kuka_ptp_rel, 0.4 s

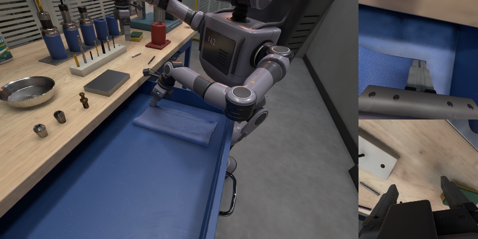R joints 119 52 -103 79 -75 102 -153, 486 -364 961, 0 0 -100, 0 -100 0, 94. L joints 80 28 -88 104 -113 68 33, 473 32 776, 32 -31 -90, -71 -70 -1, 3. Torso joints 231. Camera 676 666 1260, -36 -66 -66, -90 43 6

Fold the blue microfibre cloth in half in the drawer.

L: PTP_REL {A1 -0.04, A2 -0.04, A3 -0.04, A4 -0.02, A5 -0.08, A6 -0.02, A7 0.03}
L: GRIP(43.9)
